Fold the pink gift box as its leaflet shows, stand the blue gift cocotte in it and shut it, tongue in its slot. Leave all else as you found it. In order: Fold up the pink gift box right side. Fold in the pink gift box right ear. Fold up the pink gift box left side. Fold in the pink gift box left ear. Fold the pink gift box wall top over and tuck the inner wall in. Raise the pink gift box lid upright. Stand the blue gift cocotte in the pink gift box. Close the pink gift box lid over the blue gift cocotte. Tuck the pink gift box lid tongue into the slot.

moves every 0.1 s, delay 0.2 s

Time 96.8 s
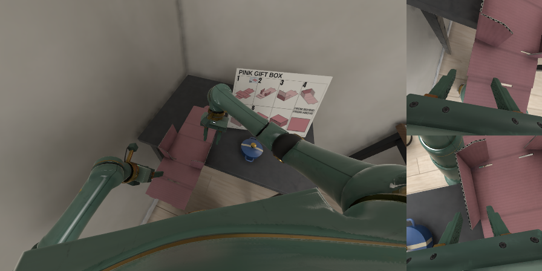C556 R509639333490594466406502534048e565594298 L447646300525591534593487466070e402607216

R499521500
R499519501e490507493
R499512500
hold
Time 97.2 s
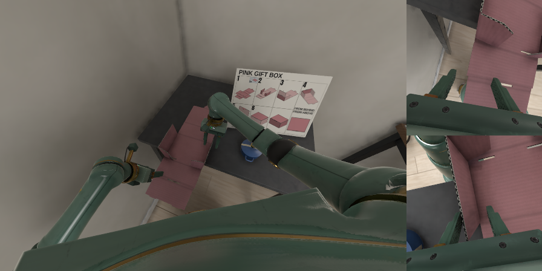C556 R509648333490594466406502534048e562597295 L447646300525591534593487466070e402607216

R500500500
hold
hold
hold
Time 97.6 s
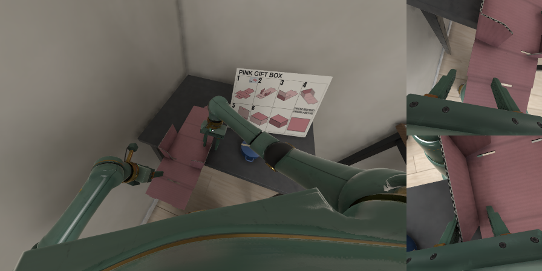C556 R508651333490594466406502534048e560598293 L447646300525591534593487466070e402607216

L500499499
L499499499
L499500499
L500500499
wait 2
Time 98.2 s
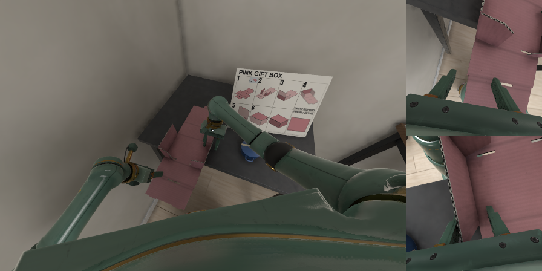C556 R508651333490594467406502534048e560598293 L447646300525591534593487466070e402607216

R499499500500500500492
hold
R499500500500501501492
R499500500501501501492
R499500500501500500492
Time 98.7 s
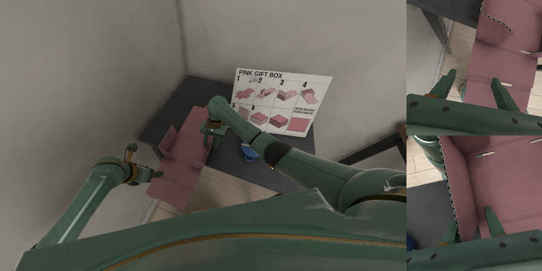C556 R508651333489594467406501534035e560598294 L447646300525591534593487466070e402607216

R499500500500500500492
R499500500500500501492
R499499500500500501492
R500499500500500500492
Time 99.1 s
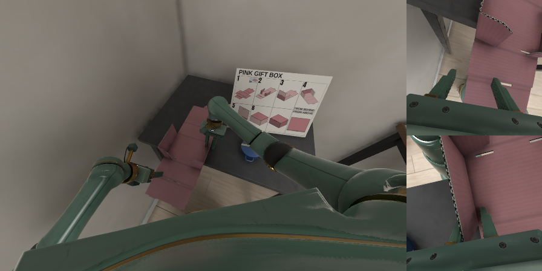C556 R508651333489594467406501534019e560598293 L447646300525591534593487466070e402607216

R500500500500500500493
R500500500500500500496
R500500500500500500497
R500499500500500500497
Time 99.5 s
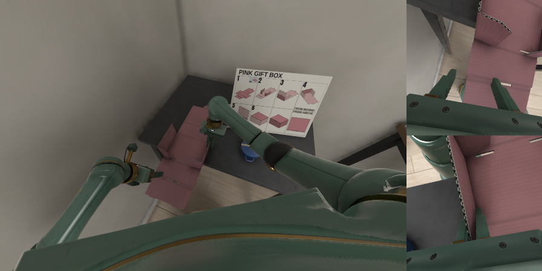C556 R508651333488594467406500534004e560598293 L447646300525591534593487466070e402607216

hold
R500500500
R500501503
R500502507
R500502509
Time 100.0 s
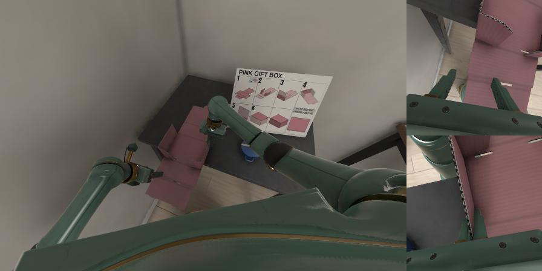C556 R507651334489594467406500534002e559598293 L447646300525591534593487466070e402607216

R500503509
R500503509
R501502508
R501502509
